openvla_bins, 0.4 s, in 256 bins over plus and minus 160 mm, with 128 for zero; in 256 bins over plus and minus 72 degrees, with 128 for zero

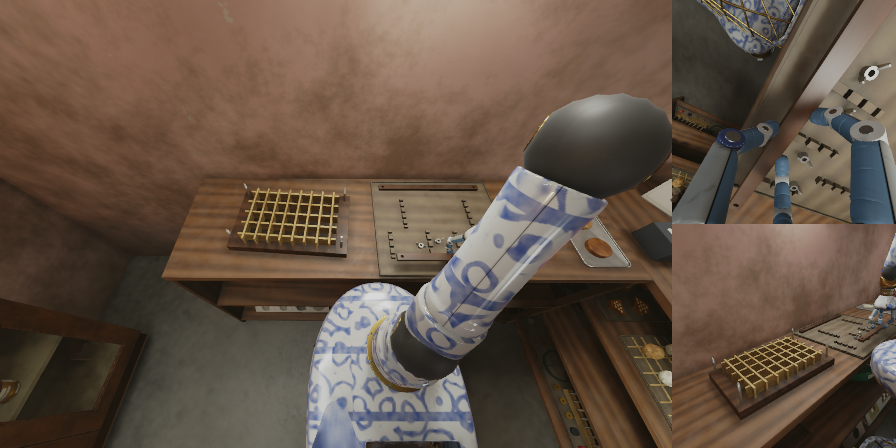R 397 100 726, 0 54 84, 0 -84 54, 50, tips 0 -14 148, 38 18 145, -38 19 146. Base. Head 0 57. Camera 728, 0 -54 -84

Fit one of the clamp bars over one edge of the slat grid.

70 83 107 128 129 129 62 128 128 128 128 128 128 128 128 128 128 128 128 128 128
